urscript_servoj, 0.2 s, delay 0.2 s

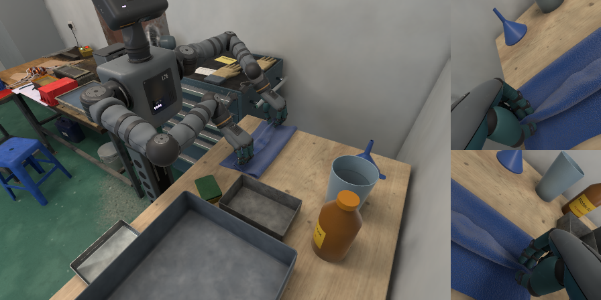R joints 81 9 -92 112 -136 99 -78, 393 61 37, 0 0 -100, 100 -2 0, 12, tips 15 34 124, 22 61 126, 4 61 125, -14 61 123, -30 63 111. L joints 68 90 -79 129 55 -54 50, 395 296 37, 0 0 -100, -100 1 0, 12, tips 15 -33 124, 21 -59 127, 4 -60 125, -14 -64 124, -29 -62 110. Torso joints 738. Camera 741 -482 628, -46 60 -65, 82 57 -6
servoj([1.4189, 0.1541, -1.6114, 1.9626, -2.3660, 1.7231, -1.3608]) # right
rq_move(223) # right
set_thumb([0.015, 0.034, 0.124]) # right
set_index([0.022, 0.061, 0.126]) # right
set_middle([0.004, 0.061, 0.125]) # right
set_ring([-0.014, 0.061, 0.123]) # right
set_little([-0.030, 0.063, 0.111]) # right
servoj([1.1812, 1.5682, -1.3784, 2.2484, 0.9566, -0.9457, 0.8734]) # left
rq_move(223) # left
set_thumb([0.015, -0.033, 0.124]) # left
set_index([0.021, -0.059, 0.127]) # left
set_middle([0.004, -0.060, 0.125]) # left
set_ring([-0.014, -0.064, 0.124]) # left
set_little([-0.029, -0.062, 0.110]) # left
set_torso([0.738])

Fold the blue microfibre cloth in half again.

servoj([1.4075, 0.1486, -1.6244, 1.9827, -2.3774, 1.7359, -1.3347]) # right
rq_move(152) # right
set_thumb([0.015, 0.020, 0.124]) # right
set_index([0.021, 0.074, 0.125]) # right
set_middle([0.004, 0.074, 0.125]) # right
set_ring([-0.013, 0.074, 0.121]) # right
set_little([-0.028, 0.076, 0.109]) # right
servoj([1.1645, 1.5904, -1.3912, 2.2716, 0.9301, -0.9255, 0.8932]) # left
rq_move(152) # left
set_thumb([0.015, -0.020, 0.124]) # left
set_index([0.021, -0.074, 0.125]) # left
set_middle([0.004, -0.074, 0.125]) # left
set_ring([-0.013, -0.074, 0.122]) # left
set_little([-0.028, -0.075, 0.109]) # left
